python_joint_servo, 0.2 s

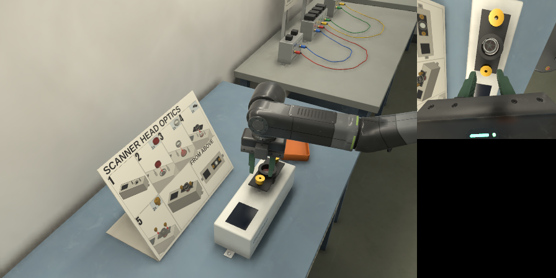R joints -19 40 49 -1 90 87, 652 134 965, 1 -1 -100, -93 -38 -1, 40. Torso joints 291. Base. Camera 287 805 1666, 50 -61 -62, -79 -62 -3
arm.servo_j([-0.336, 0.699, 0.855, -0.016, 1.576, 1.520])
arm.gripper.move(0.040)
torso.move(0.291)
base.move(0.000, 0.000, 0.000)

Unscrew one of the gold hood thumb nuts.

arm.servo_j([-0.333, 0.714, 0.869, -0.004, 1.557, 1.557])
